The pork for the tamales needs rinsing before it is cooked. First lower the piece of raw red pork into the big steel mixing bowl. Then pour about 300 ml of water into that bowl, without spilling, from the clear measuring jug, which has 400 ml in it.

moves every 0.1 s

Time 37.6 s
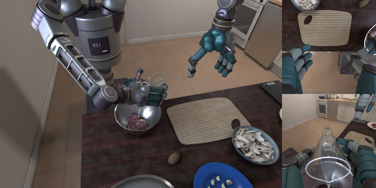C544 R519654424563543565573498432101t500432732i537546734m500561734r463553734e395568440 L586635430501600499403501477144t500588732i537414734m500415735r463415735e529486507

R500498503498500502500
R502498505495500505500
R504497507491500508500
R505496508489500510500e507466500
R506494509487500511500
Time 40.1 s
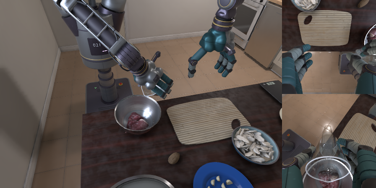C544 R525655430542580543573498432101t500432732i537546735m500561734r463553734e406529446 L586635430501600499403501477144t500588732i537414734m500415735r463415735e529486507

hold
hold
hold
hold
hold
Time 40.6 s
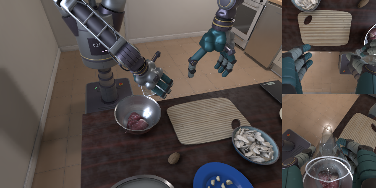C544 R525655430542580543573498432101t500432732i537546735m500561734r463553734e406529446 L586635430501600499403501477144t500588732i537414734m500415735r463415735e529486507

hold
hold
hold
hold
hold
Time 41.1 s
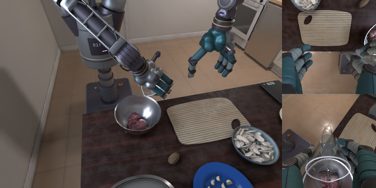C544 R525655430542580543573498432101t500432732i537546735m500561734r463553734e406529446 L586635430501600499403501477144t500588732i537414734m500415735r463415735e529486507

hold
hold
hold
hold
hold
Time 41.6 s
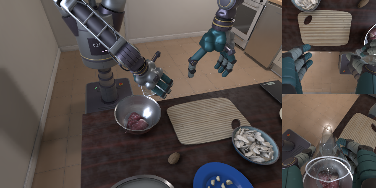C544 R525655430542580543573498432101t500432732i537546735m500561734r463553734e406529446 L586635430501600499403501477144t500588732i537414734m500415735r463415735e529486507

hold
hold
hold
hold
hold
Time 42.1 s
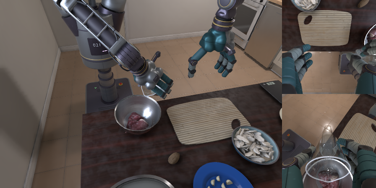C544 R525655430542580543573498432101t500432732i537546735m500561734r463553734e406529446 L586635430501600499403501477144t500588732i537414734m500415735r463415735e529486507

hold
hold
hold
hold
hold
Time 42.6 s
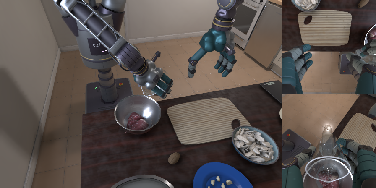C544 R525655430542580543573498432101t500432732i537546735m500561734r463553734e406529446 L586635430501600499403501477144t500588732i537414734m500415735r463415735e529486507

hold
hold
R499496502498500502500
R499495502496500504500
R498491502494500505500
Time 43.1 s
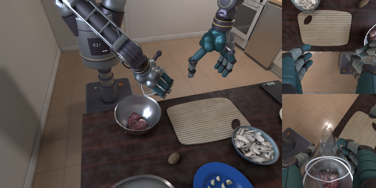C544 R525654430539583540573498432101t500432732i537546735m500561734r463553734e407527447 L586635430501600499403501477144t500588732i537414734m500415735r463415735e529486507

R493488500492498506500
R481482494490494506500
R468477487489490505500
R458475481490487504500
R455477479490485503500
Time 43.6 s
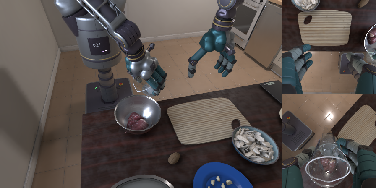C544 R510646424527592528583492445101t500432732i537546735m500561734r463553734e406510452 L586635430501600499403501477144t500588732i537414734m500415735r463415735e529486507

R453481478490485503500
R452485479490485504500
R450490479490485504500
R450495478490485504500
R450501478490485504500
